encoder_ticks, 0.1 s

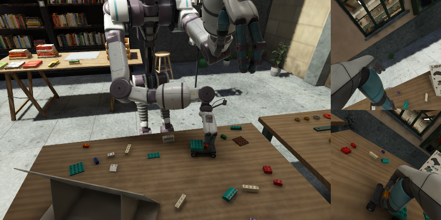R joints 48 6 -71 85 4 -92 85, 632 150 56, 0 -1 -100, 94 -33 1, 10, tips 22 38 152, 23 80 154, 8 56 78. L joints 77 3 -23 75 15 -105 22, 858 43 573, 0 0 -100, -100 0 0, 119, tips 21 14 152, 30 -130 154, 6 -130 154. Torso joints 569. Base. Camera 1313 -267 723, -83 23 -52, 27 96 -1
2597,2120,1244,3016,2089,996,3012,10,22,38,152,23,80,154,8,56,78,2922,2077,1790,2896,2217,858,2297,119,21,14,152,30,-130,154,6,-130,154,569,0,0,2048

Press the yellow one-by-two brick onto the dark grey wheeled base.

2597,2119,1240,3011,2084,1000,3014,0,24,60,145,27,57,146,9,56,78,2926,2077,1791,2896,2217,857,2296,119,21,14,152,30,-130,154,6,-130,154,567,0,0,2048
